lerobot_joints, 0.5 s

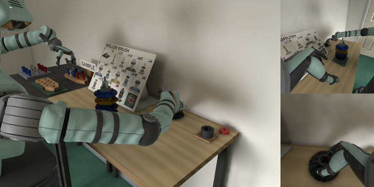R joints 75 43 -56 61 68 -41 83, 762 -153 21, 22 60 -77, 94 -34 0, 36, tips 13 6 104, 12 73 106, 6 37 62. L joints 39 93 -9 111 156 -75 28, 443 251 222, -36 -53 -77, -83 55 0, 41, tips 12 -2 104, 12 -76 106, 5 -37 62. Torso joints 156. Base. Camera -31 -766 537, 63 67 -39, 73 -68 0
{"right_j1.pos": 74.9, "right_j2.pos": 42.7, "right_j3.pos": -55.5, "right_j4.pos": 61.1, "right_j5.pos": 68.1, "right_j6.pos": -40.8, "right_j7.pos": 83.0, "right_grip.pos": 45, "right_thumb_x.pos": 12.6, "right_thumb_y.pos": 6.0, "right_thumb_z.pos": 104.5, "right_index_x.pos": 12.4, "right_index_y.pos": 73.1, "right_index_z.pos": 105.6, "right_middle_x.pos": 5.7, "right_middle_y.pos": 37.0, "right_middle_z.pos": 62.1, "left_j1.pos": 38.9, "left_j2.pos": 93.0, "left_j3.pos": -9.0, "left_j4.pos": 110.7, "left_j5.pos": 155.8, "left_j6.pos": -74.7, "left_j7.pos": 28.0, "left_grip.pos": 51, "left_thumb_x.pos": 12.2, "left_thumb_y.pos": -2.5, "left_thumb_z.pos": 104.3, "left_index_x.pos": 12.3, "left_index_y.pos": -76.2, "left_index_z.pos": 105.6, "left_middle_x.pos": 5.2, "left_middle_y.pos": -36.9, "left_middle_z.pos": 62.2, "t1.pos": 156.0, "forward.pos": 0.0, "left.pos": 0.0, "turn_left.pos": 0.0}

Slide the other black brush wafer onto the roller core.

{"right_j1.pos": 74.8, "right_j2.pos": 42.8, "right_j3.pos": -55.5, "right_j4.pos": 61.4, "right_j5.pos": 68.0, "right_j6.pos": -40.8, "right_j7.pos": 83.1, "right_grip.pos": 32, "right_thumb_x.pos": 12.6, "right_thumb_y.pos": 13.2, "right_thumb_z.pos": 104.4, "right_index_x.pos": 12.5, "right_index_y.pos": 65.3, "right_index_z.pos": 105.6, "right_middle_x.pos": 5.7, "right_middle_y.pos": 37.0, "right_middle_z.pos": 61.4, "left_j1.pos": 38.9, "left_j2.pos": 93.0, "left_j3.pos": -9.0, "left_j4.pos": 110.7, "left_j5.pos": 155.8, "left_j6.pos": -74.7, "left_j7.pos": 28.0, "left_grip.pos": 51, "left_thumb_x.pos": 12.3, "left_thumb_y.pos": -3.0, "left_thumb_z.pos": 104.3, "left_index_x.pos": 12.3, "left_index_y.pos": -76.3, "left_index_z.pos": 105.5, "left_middle_x.pos": 5.2, "left_middle_y.pos": -36.7, "left_middle_z.pos": 61.6, "t1.pos": 156.0, "forward.pos": 0.0, "left.pos": 0.1, "turn_left.pos": 0.0}
